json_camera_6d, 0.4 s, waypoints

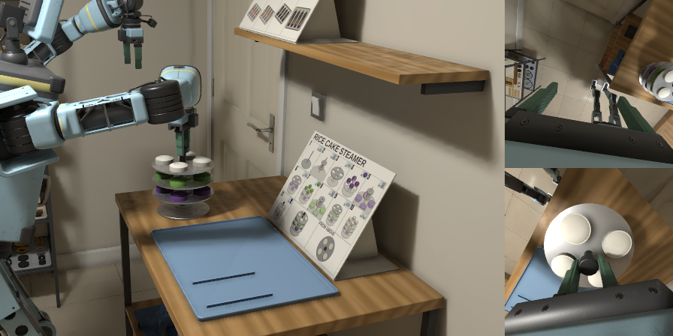R -209 -55 1808, -2 95 31, 30 -29 91, 32. L -416 -367 2079, -2 95 32, 48 29 -83, 110. Base. Camera 725, 2 -95 -32
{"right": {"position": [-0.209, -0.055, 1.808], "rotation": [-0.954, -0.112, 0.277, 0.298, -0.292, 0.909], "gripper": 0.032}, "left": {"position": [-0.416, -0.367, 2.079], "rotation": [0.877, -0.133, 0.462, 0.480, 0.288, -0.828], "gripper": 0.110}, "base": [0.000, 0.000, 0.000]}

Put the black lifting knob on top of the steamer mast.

{"right": {"position": [-0.211, -0.055, 1.808], "rotation": [-0.384, -0.298, 0.874, 0.923, -0.098, 0.372], "gripper": 0.026}, "left": {"position": [-0.417, -0.367, 2.079], "rotation": [0.877, -0.133, 0.462, 0.480, 0.288, -0.829], "gripper": 0.110}, "base": [0.000, 0.000, 0.000]}
